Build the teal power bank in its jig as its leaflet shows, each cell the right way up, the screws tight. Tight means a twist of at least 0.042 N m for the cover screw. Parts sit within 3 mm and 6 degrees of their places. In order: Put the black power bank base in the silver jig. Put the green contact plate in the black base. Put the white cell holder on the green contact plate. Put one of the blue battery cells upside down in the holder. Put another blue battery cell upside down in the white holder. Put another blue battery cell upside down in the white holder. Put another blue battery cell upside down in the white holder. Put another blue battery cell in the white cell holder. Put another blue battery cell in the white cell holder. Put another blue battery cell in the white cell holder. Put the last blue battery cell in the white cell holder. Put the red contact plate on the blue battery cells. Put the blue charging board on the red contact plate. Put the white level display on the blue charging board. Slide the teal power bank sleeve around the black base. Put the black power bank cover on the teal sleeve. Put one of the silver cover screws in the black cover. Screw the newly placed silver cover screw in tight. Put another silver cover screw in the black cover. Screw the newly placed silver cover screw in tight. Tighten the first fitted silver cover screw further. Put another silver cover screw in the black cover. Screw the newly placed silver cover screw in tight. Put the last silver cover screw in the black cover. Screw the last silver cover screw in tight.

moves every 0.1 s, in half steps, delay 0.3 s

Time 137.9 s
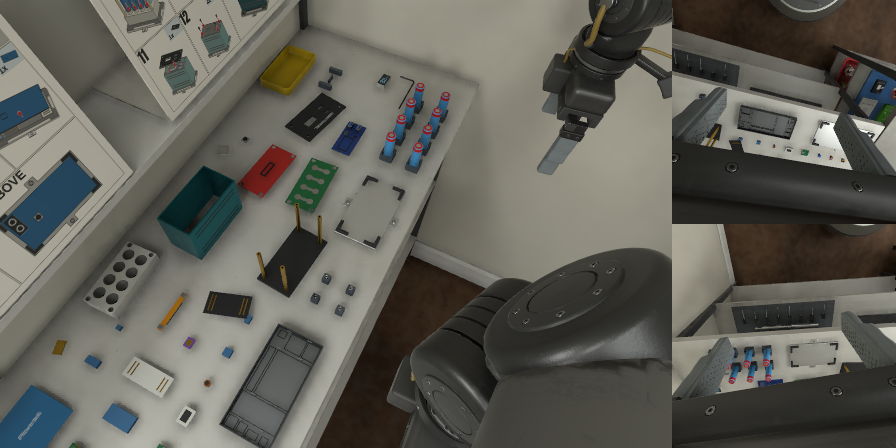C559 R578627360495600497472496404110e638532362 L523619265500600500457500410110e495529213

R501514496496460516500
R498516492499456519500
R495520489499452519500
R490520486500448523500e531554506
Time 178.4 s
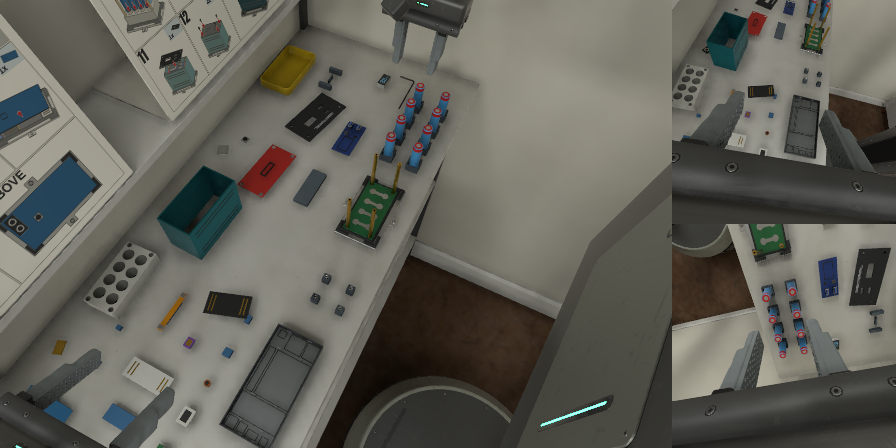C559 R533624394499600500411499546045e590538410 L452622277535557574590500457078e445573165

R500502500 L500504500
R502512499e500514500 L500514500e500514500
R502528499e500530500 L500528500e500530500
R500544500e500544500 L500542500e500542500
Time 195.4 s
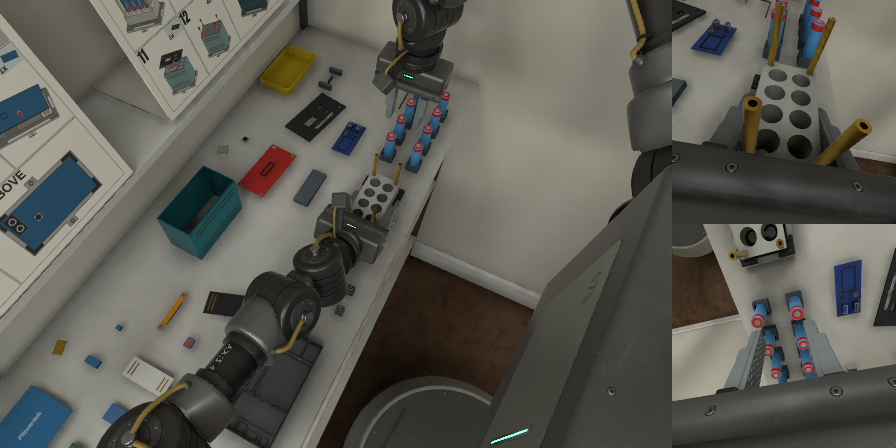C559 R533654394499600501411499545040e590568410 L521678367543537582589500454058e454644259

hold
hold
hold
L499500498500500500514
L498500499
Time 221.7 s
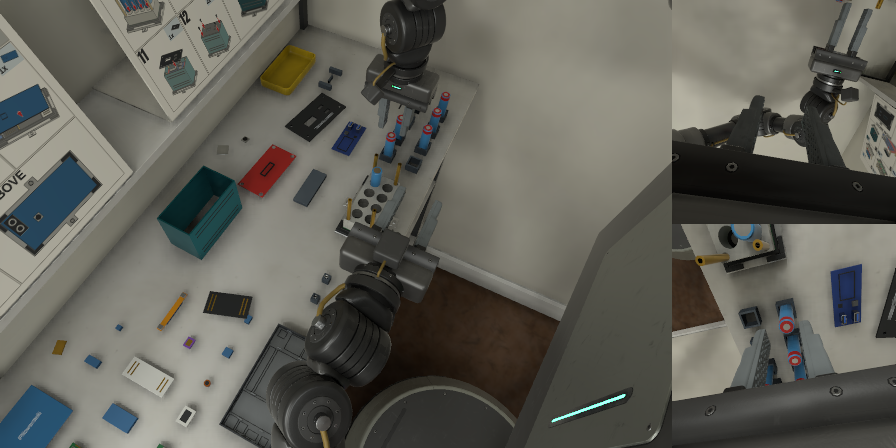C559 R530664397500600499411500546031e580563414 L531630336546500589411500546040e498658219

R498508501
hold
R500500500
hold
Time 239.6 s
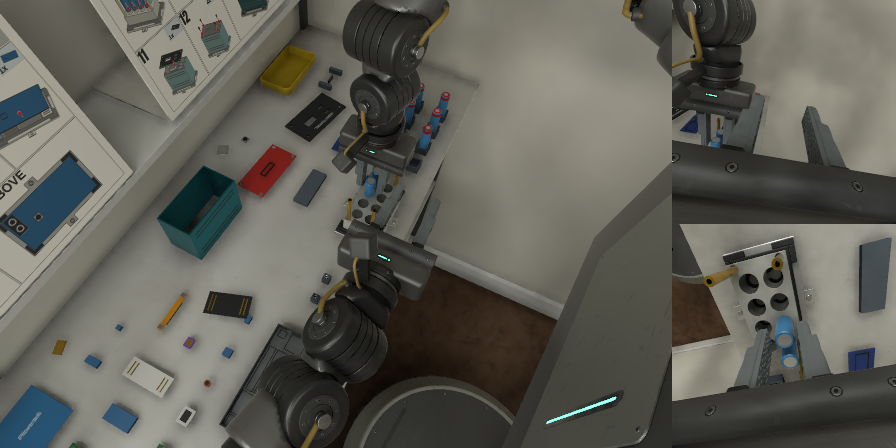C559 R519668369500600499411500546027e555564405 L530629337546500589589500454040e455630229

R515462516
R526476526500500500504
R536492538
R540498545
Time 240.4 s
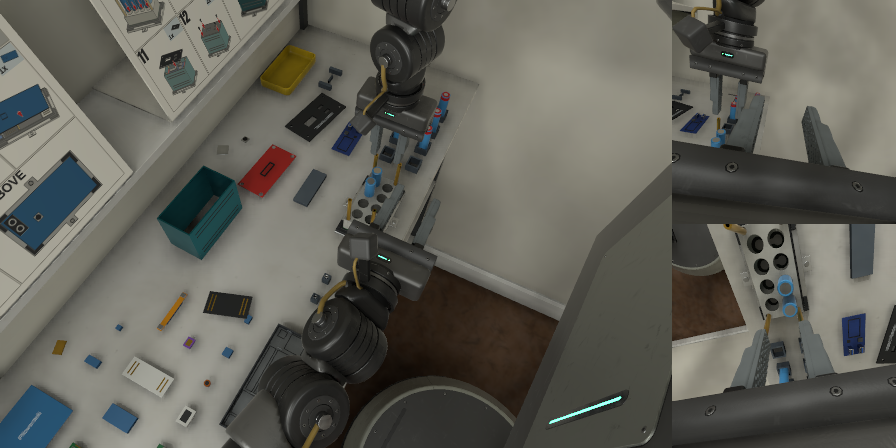C559 R526656377499600499411500546031e567554410 L530629337546500589589500454040e456630228

R542504546502500499503
R540502547
R540504547
R540506547
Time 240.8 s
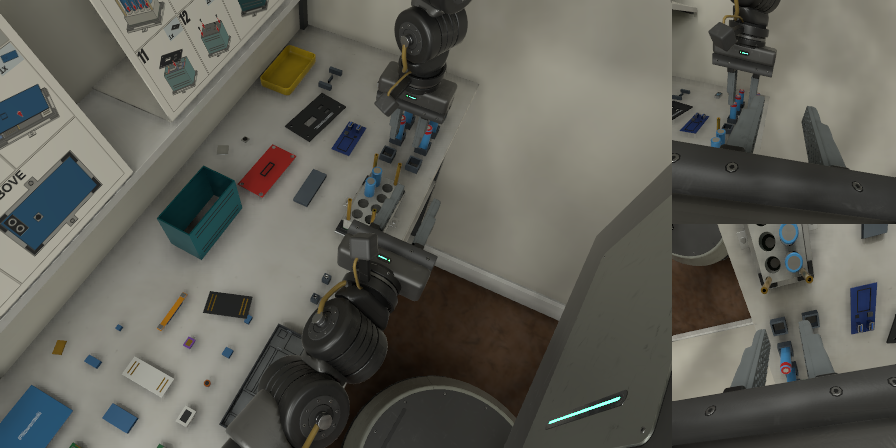C559 R535656386499600499411500546031e581557414 L530629337546500589589500454040e456630228

R535514542500500500503
R528524538500500500503e540526503
R518538528500500500497e526540503 Le495498506
R510548520
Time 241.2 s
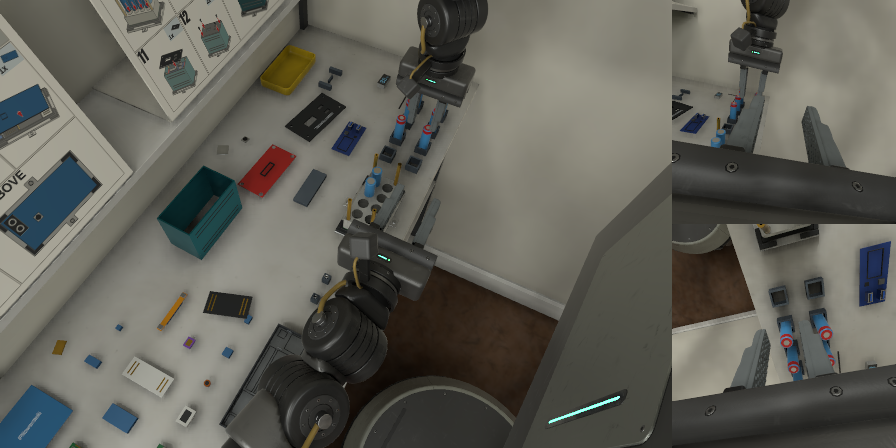C559 R544657396499600500411500546031e593558416 L530629337546500589589500454040e456630228

R503548512
R501548504
R500534500
R501520498
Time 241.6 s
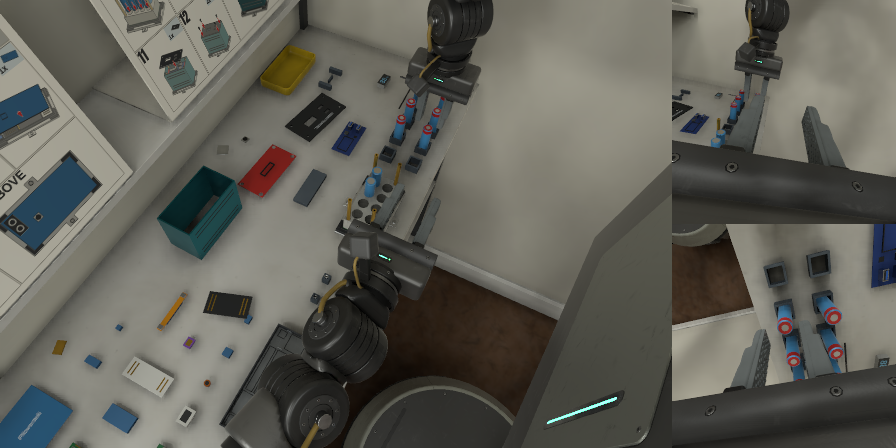C559 R548664402499600499411500546031e599565417 L530629337546500589589500454040e455629229

R499508498
hold
R500500500
hold
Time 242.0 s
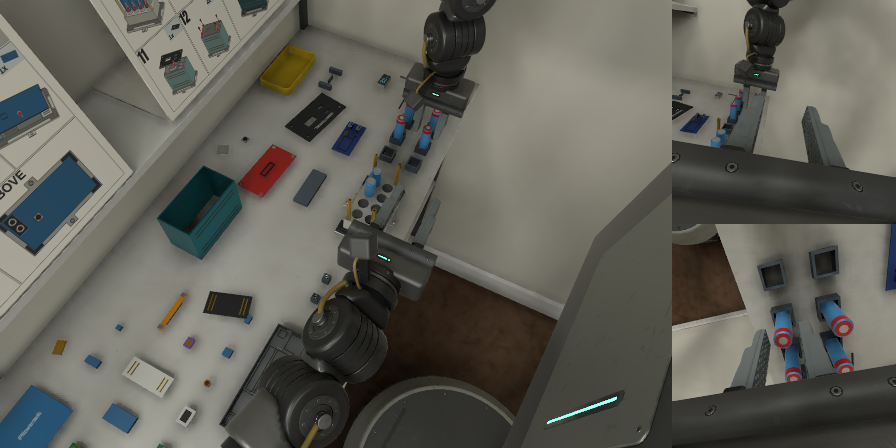C559 R548672403500600500411500546031e597569417 L530629337546500589589500454040e455630229

R500500500500500500478
hold
hold
hold
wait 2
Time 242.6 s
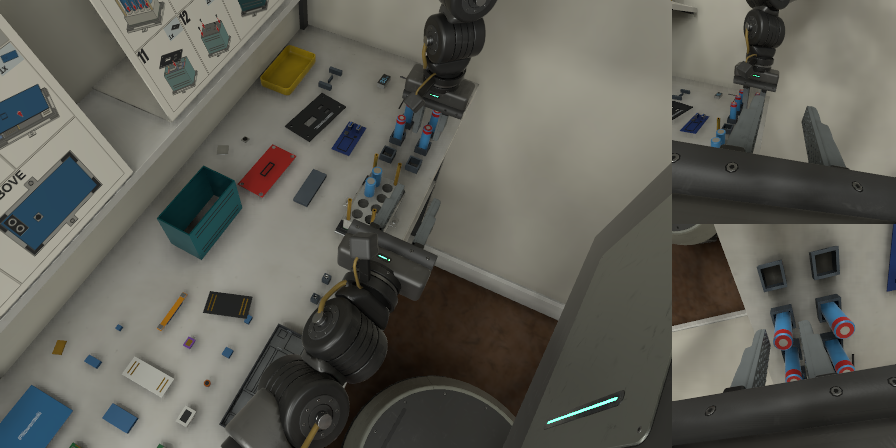C559 R548672403499600500411500546031e597569417 L530629337546500589589500454040e455630229

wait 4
R500492500 L497500505
R501484498 L497500511
R501468498 L493498521
R499454498 L490500530
R496440499 L486500539
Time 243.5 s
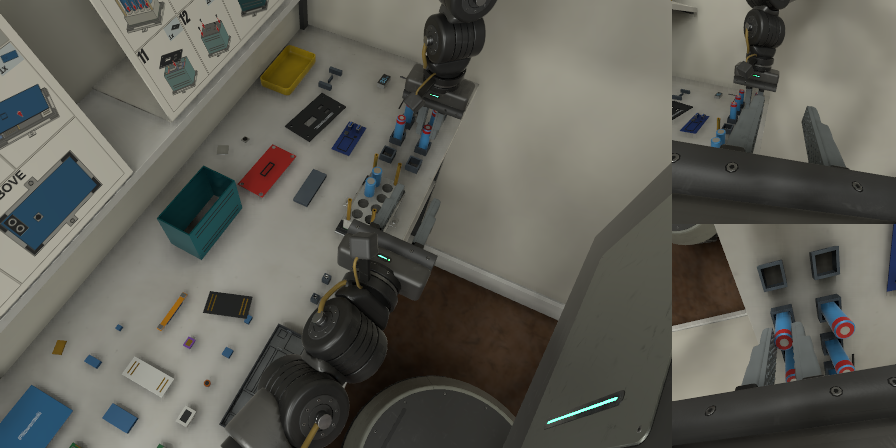C559 R548672403500600500411500546017e597569417 L530630337546500589589500454040e455629229

R491434496 L486500544
R486432496 L485498548
R486434494 L483500549
R483434492 L484500546
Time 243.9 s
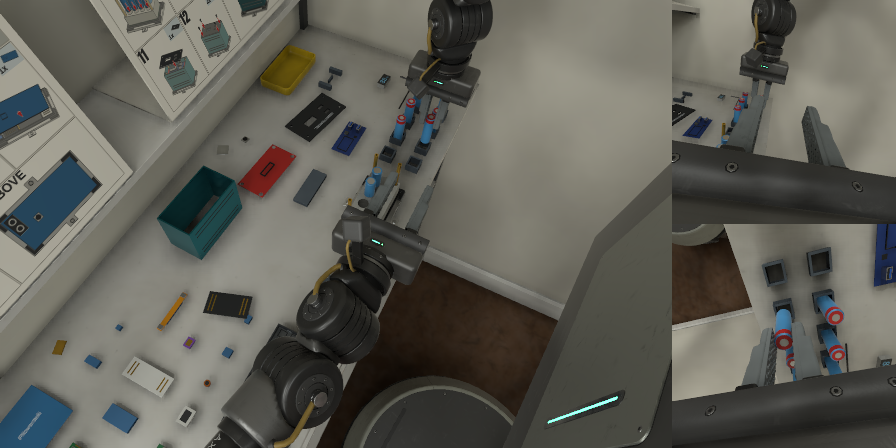C559 R548663402499600500411499546017e600565417 L528630343546500589589500454040e455628234

R483436490499500498500e486458496 L484500546
R482438487 L486500546
R482442482e481448491 L490500545
R478450473 L496500545
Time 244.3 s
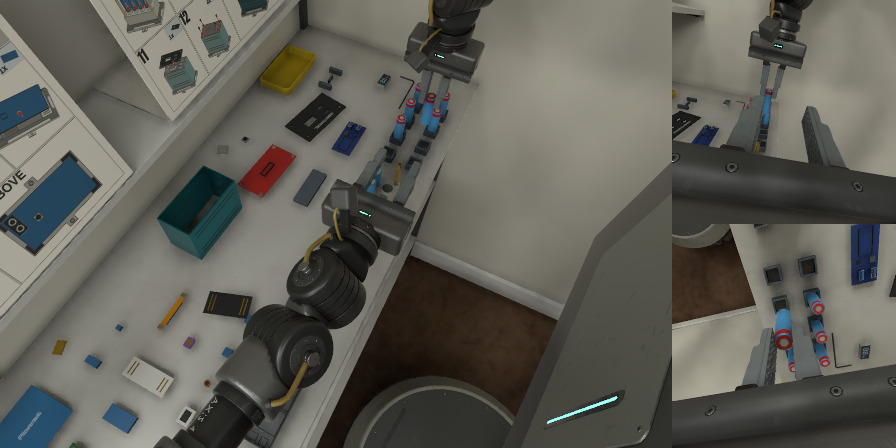C559 R545649401499600500411499546017e600558416 L525630354546500589589500454040e455626241

R471454463 L505498546
R466460454 L513500544
R465462450e454462484 L519500544
R465466450e452450478 L521500544
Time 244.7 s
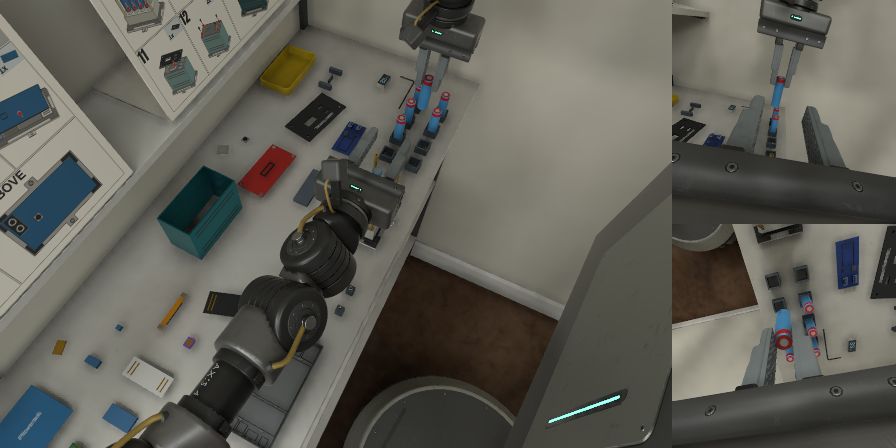C559 R541637398500600500411500546017e596548414 L523629363546500589589500454040e457624248

R467468449 L521500544
R472474452e457464479 L520498540
R477484457 L518500534
R485492469 L513500523
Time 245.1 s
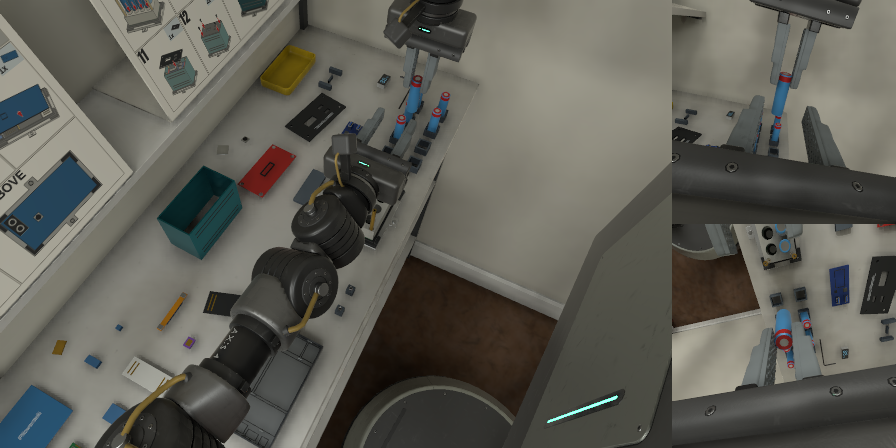C559 R534629388500600500411500546017e586540411 L526630373546500589589500454040e462624257

R490498480 L508500514
R495500489
hold
L500500500
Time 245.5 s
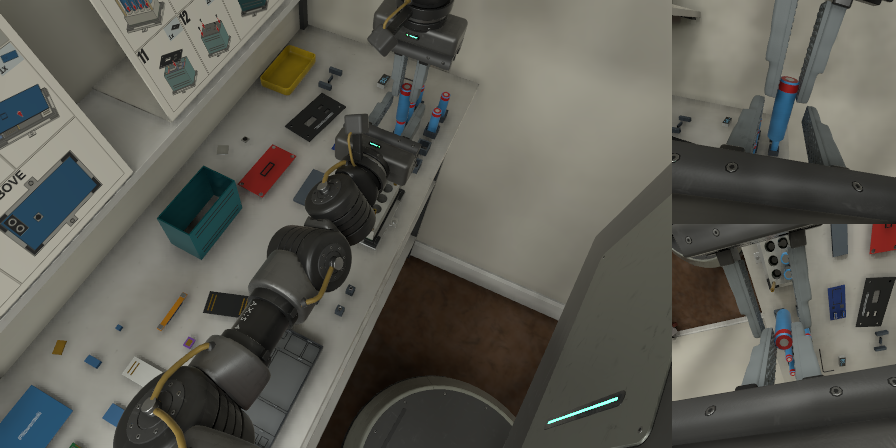C559 R529625379500600500411500546017e578535408 L530629380546500589589500454040e467624264

hold
L500500500500500500488
hold
hold
hold
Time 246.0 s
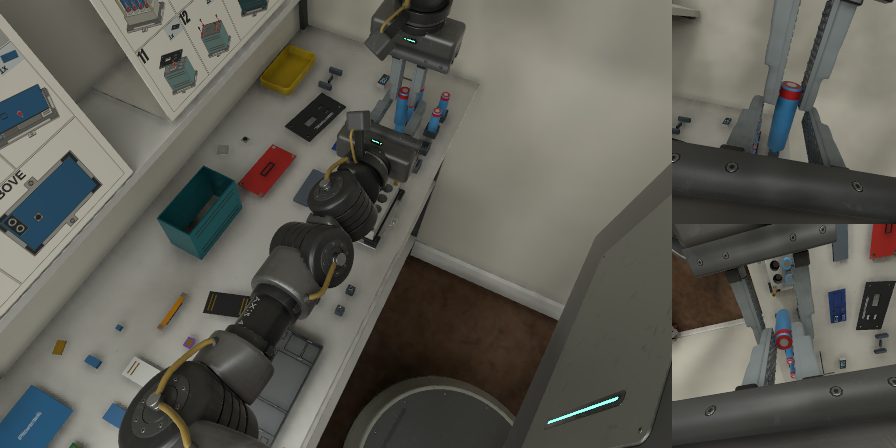C559 R528625377500600499411500546017e577535407 L530630381546500589589500454040e467623265

L498500501500500500481
hold
hold
hold
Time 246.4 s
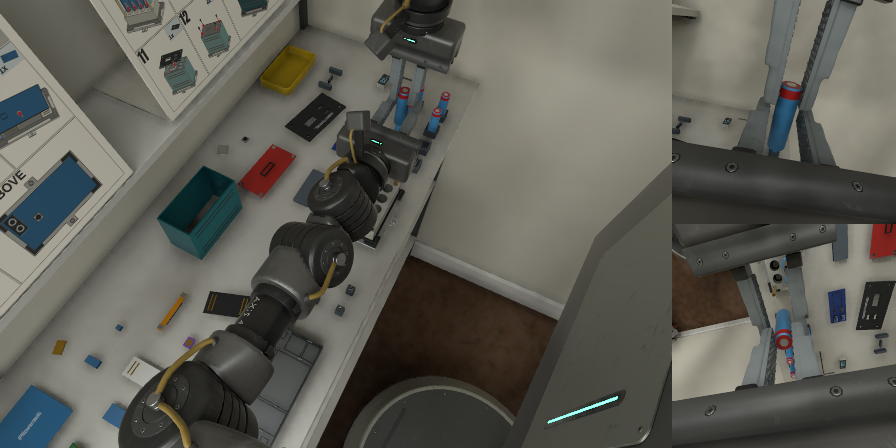C559 R528625378500600499411500546017e577535407 L530630381546500589589500454028e467623265

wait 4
R500500500500500500515
R500500500500500500513
hold
hold
hold
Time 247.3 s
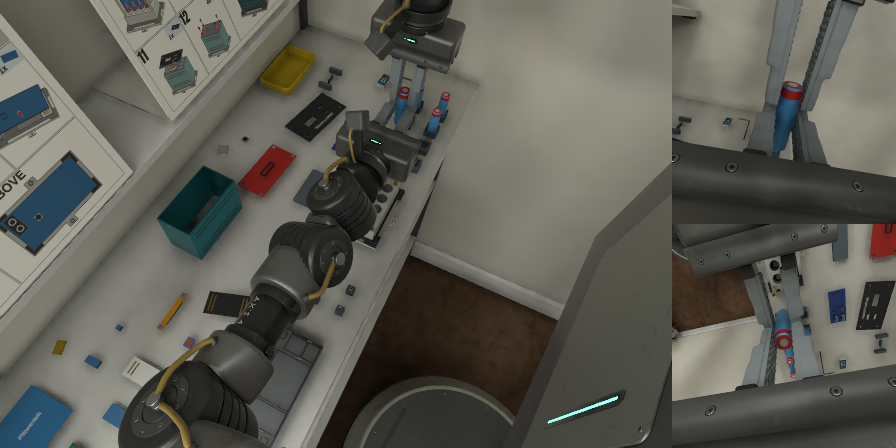C559 R528625378500600499411500546017e577535407 L530630381546500589589500454017e467623265

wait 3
R500488500
R500478500
R500472500
R502472499 L501498498499500498500
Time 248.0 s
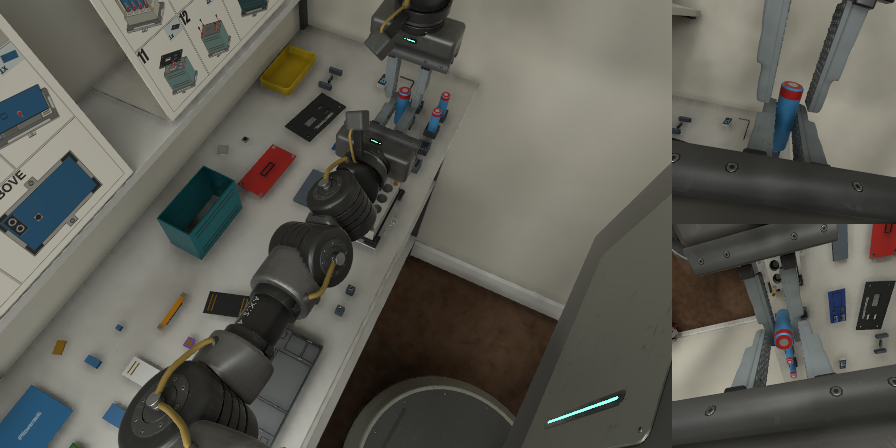C559 R528625378500600499411500546030e577535407 L530630381546500589589500454017e467623265

R502476499 L499498498492500488500
R500480500 L500500500485500471500
R500490500 L500500500475500449500
L500500500466500431500
